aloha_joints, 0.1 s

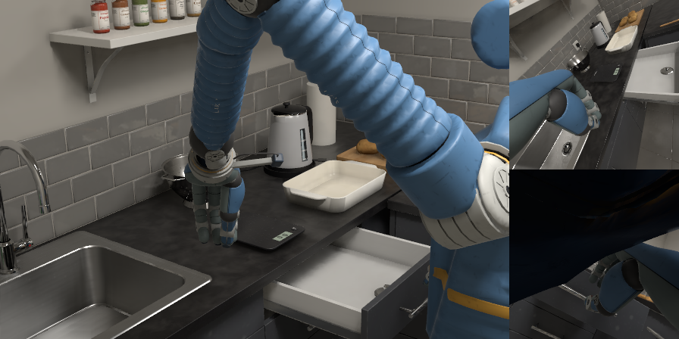R joints 23 58 59 127 -90 107 -66, 299 -278 834, 82 1 -57, 57 0 82, 37, tips 27 44 198, 37 106 200, 7 106 199, -22 106 194. L joints 152 28 11 124 39 -5 -94, 579 198 1092, 5 -5 -100, -69 72 -7, 0, tips 26 -70 196, 37 -87 200, 8 -82 198, -22 -85 194. Torso joints 330. Camera -344 1253 1727, 59 -74 -33, -79 -62 -3
[2.647, 0.484, 0.199, 2.166, 0.680, -0.088, -1.638, 0.00, 0.026, -0.070, 0.196, 0.037, -0.087, 0.200, 0.008, -0.082, 0.198, -0.022, -0.085, 0.194, 0.393, 1.011, 1.022, 2.212, -1.573, 1.867, -1.144, 0.24, 0.027, 0.044, 0.198, 0.037, 0.106, 0.200, 0.007, 0.106, 0.199, -0.022, 0.106, 0.194, 0.330]

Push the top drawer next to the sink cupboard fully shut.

[2.647, 0.481, 0.198, 2.165, 0.681, -0.089, -1.638, 0.00, 0.030, -0.094, 0.187, 0.036, -0.070, 0.193, 0.008, -0.078, 0.196, -0.022, -0.085, 0.194, 0.410, 0.993, 1.063, 2.153, -1.478, 1.813, -1.094, 0.24, 0.027, 0.044, 0.198, 0.037, 0.106, 0.200, 0.007, 0.106, 0.199, -0.022, 0.106, 0.194, 0.329]
